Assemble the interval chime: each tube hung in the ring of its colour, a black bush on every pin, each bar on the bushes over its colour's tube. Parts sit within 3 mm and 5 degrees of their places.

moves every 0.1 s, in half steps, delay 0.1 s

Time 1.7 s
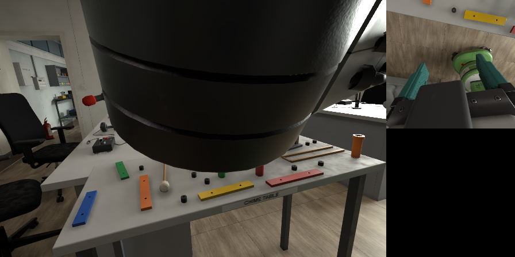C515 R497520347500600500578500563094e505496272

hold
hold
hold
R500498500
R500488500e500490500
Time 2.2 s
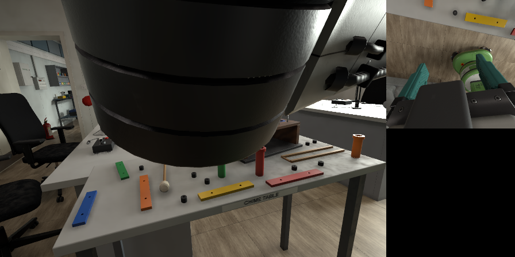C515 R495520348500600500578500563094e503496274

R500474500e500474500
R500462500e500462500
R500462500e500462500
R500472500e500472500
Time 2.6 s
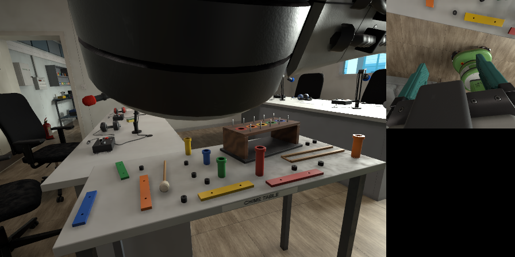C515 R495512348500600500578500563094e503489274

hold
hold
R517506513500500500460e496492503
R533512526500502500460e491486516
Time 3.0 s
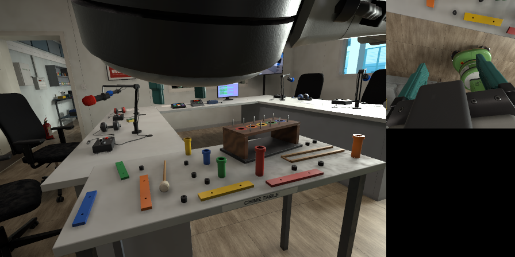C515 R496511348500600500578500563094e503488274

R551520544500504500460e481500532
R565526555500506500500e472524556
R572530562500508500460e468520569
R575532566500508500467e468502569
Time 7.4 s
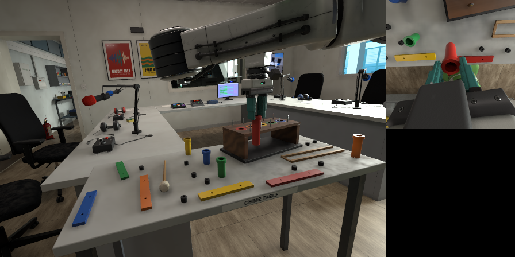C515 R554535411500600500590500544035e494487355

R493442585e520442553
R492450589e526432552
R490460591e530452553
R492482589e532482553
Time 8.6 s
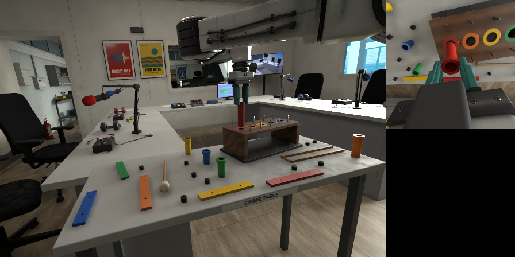C515 R550529448500600500590500544035e506477378

R500500498
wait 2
R500506500
R498512500
R500520500
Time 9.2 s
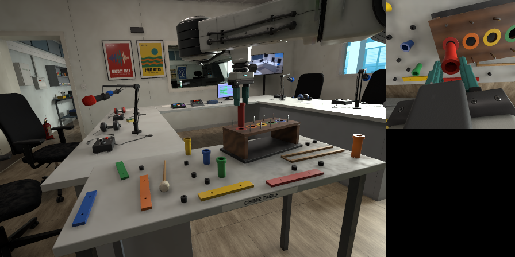C515 R550530448500600500590500544035e506477378

R500528500
R502540500
R500550500
R500562500
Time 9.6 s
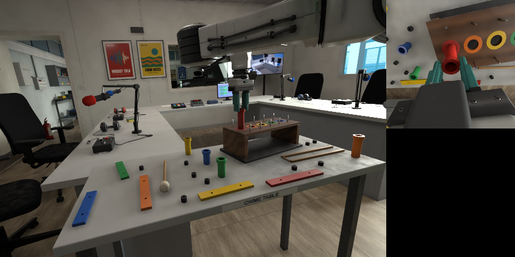C515 R550537448500600500590500544035e506481378

R500568500e502532498
R502562500
R502546500
R502532500
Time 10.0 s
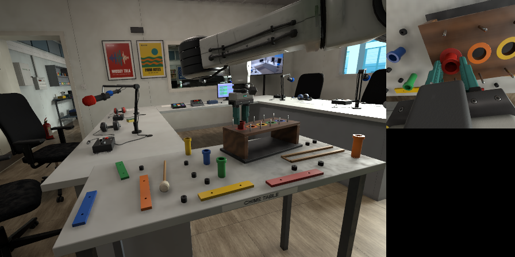C515 R550552448500600500590500544035e507490378

R500520500502500500516
R500512500
R500504500500500500500
hold
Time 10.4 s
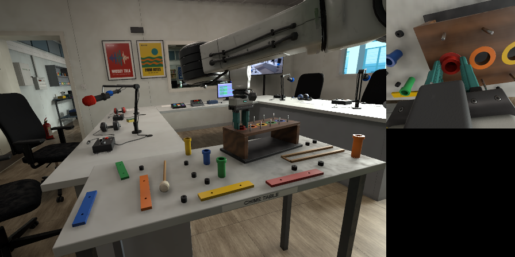C515 R550555448500600500590500544045e507492377

hold
hold
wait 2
R494480499
R482462501
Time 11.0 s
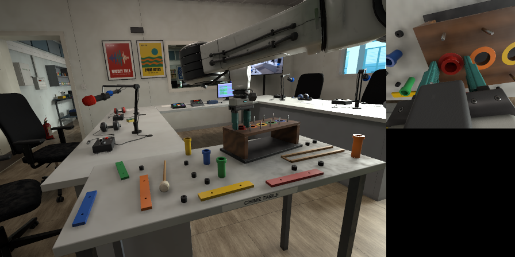C515 R550554448500600500590500544051e507491377

R454452506
R427456511e482466481
R407468513
R399482514
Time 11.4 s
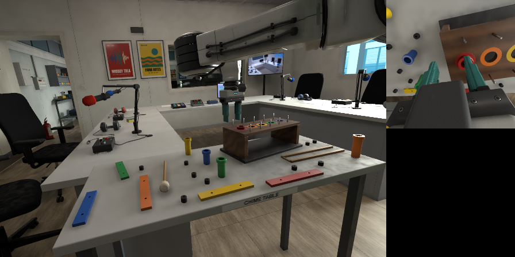C515 R538546449500600500590500544051e504486375

R395494515
R395500515
R395508515
R397516515e501496504
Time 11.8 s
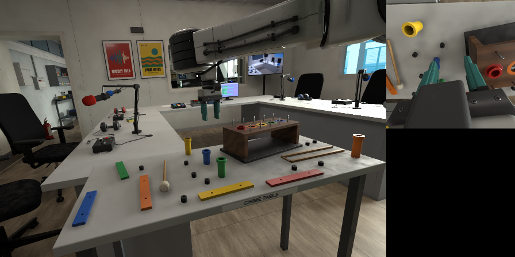C515 R515545453501600500590500544051e502485371

R401526514e506504509
R409534515e511512516
R429546511
R452552507
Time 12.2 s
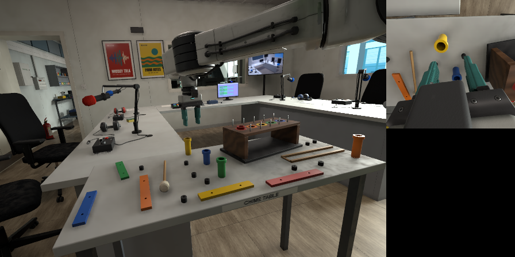C515 R493552456501600500590499544051e504488374

R476544504
R492530501
R498516500
hold
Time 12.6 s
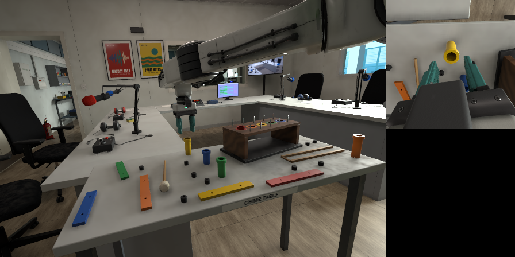C515 R490559456500600500590500544051e505491375

hold
hold
hold
R500512502
R502528502
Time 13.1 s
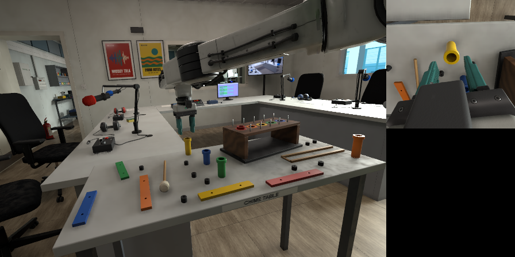C515 R490560456500600500590500544051e506492376

R504534501
R502532502500500500460
R500526500500500500460
R500518500500500500460
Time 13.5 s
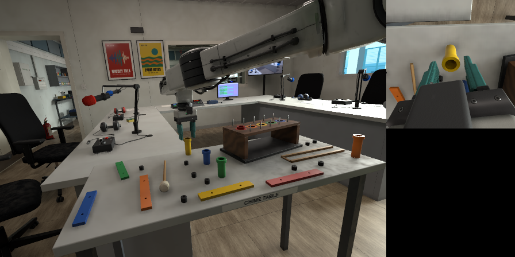C515 R490567457500600500590500544051e507495377

R500508500
R500502500500500500460
R500498498500500500462
hold
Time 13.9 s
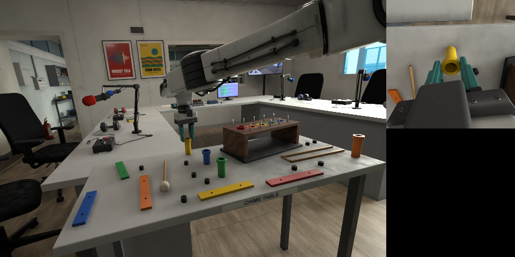C515 R490569457500600500590500544036e508497377

hold
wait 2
R502476502
R506450501
R518424501e486456492
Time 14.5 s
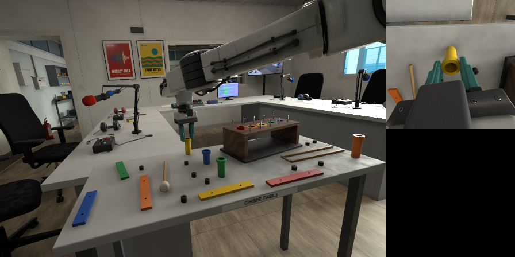C515 R490567457500600500590500544035e507496377

R533408502
R551404503
R565412502
R580422502
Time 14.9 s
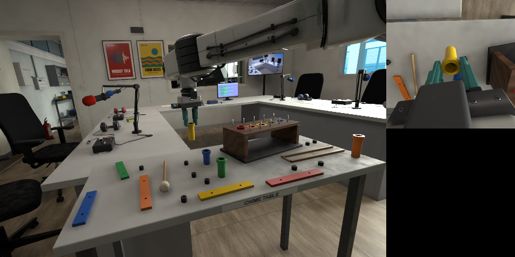C515 R499546457500600500590500544035e504484375

R590432504e503462508
R598446504e509466515
R602452504
R607460505
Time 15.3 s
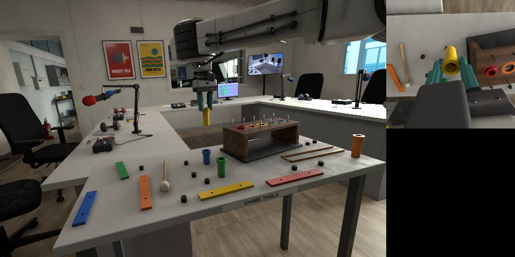C515 R519533458500600500590500544035e505477377

R609466504
R609472504e529482537
R611476504
R611480506
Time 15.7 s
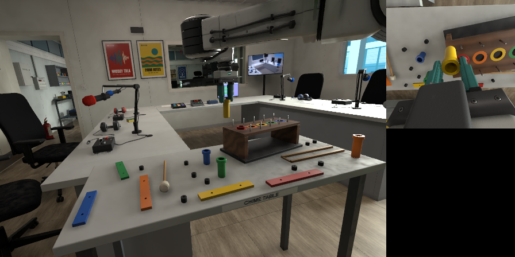C515 R542526459500600500590500544035e511474384

R611488506
R611502504e544496543
R606516503
R584534503
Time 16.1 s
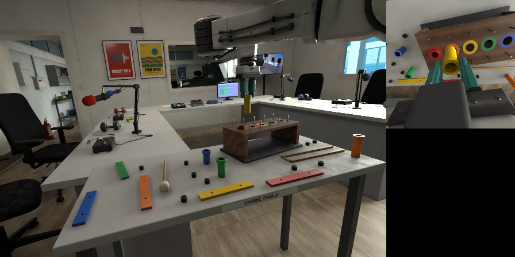C515 R563524460500600500590500544035e518473392

R557548502
R531544500
R513532502
R502518500
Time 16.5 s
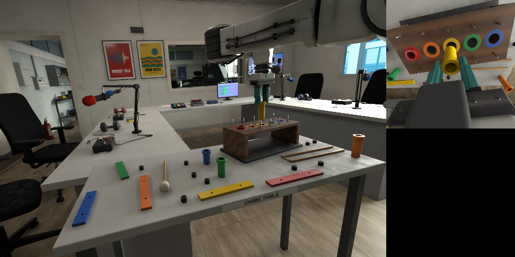C515 R577533461500600500590500544035e525479397

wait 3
R500498500
hold
R500498500
hold
R500498500
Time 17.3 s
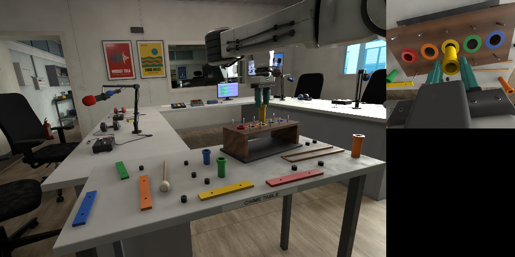C515 R577535461500600500590500544035e525480397

hold
R500498500
R500500500
R500506500
R500512500
R502516500
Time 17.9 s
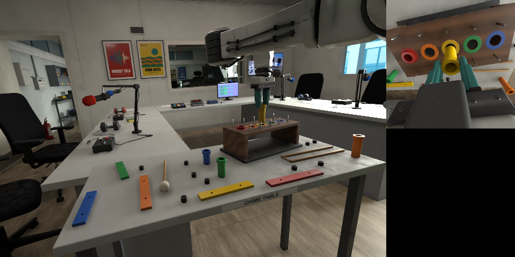C515 R577536461500600500590500544035e525480397

R502522500
R500530500
R500538500e500516498
R500548498e502520500
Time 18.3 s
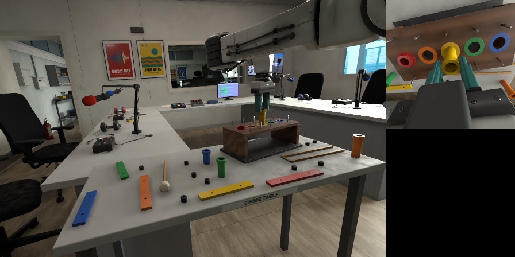C515 R577541461500600500590500544035e525483397

R502554498e504526501
R502546500
R500534500
R500524498
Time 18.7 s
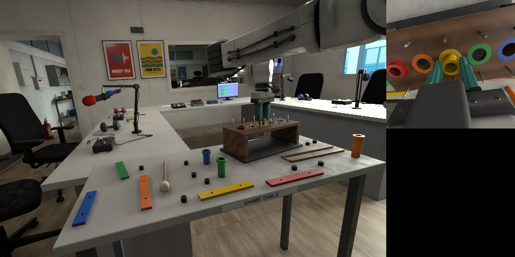C515 R577553461500600500590500544035e525489397

R500516500500500500515
R502508500
R500504500
hold
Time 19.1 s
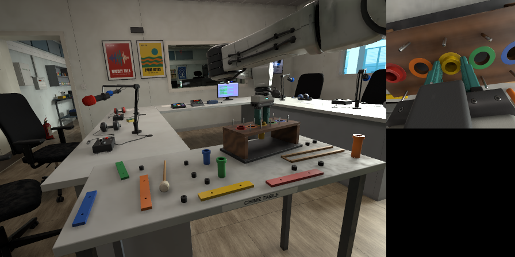C515 R577555461500600500590500544042e526490397

hold
hold
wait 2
R506478497
R517456493
